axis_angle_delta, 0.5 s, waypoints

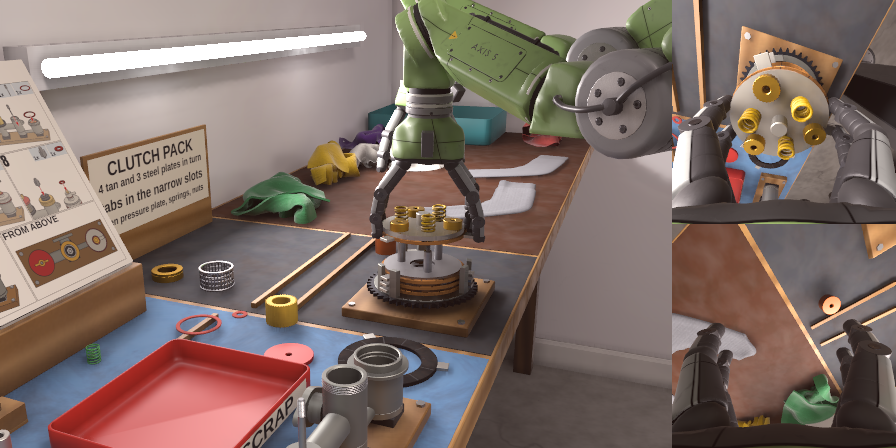R 416 -336 141, 0 0 -100, 63 78 0, 126, tips 18 -74 147, 18 74 146, -18 74 146, -18 -74 147. L 367 -57 112, 0 0 -100, -99 -10 0, 102, tips 18 55 148, 18 -63 148, -18 -64 147, -18 68 148. Base. Camera 247 833 391, 25 -92 -29, -96 -26 -1

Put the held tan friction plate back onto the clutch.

right position: 0.0 0.0 0.0; thumb: 0.0 0.0 0.0; index: 0.0 0.0 0.0; middle: 0.0 -0.1 0.1; ring: 0.0 0.0 0.0
left position: 0.0 0.0 -1.5; rotation: 0.12 0.10 0.99 0.3; gripper: 8.7; thumb: -0.2 -1.7 0.0; index: 0.3 3.2 0.2; middle: 0.3 2.9 0.2; ring: 0.3 -4.0 0.3
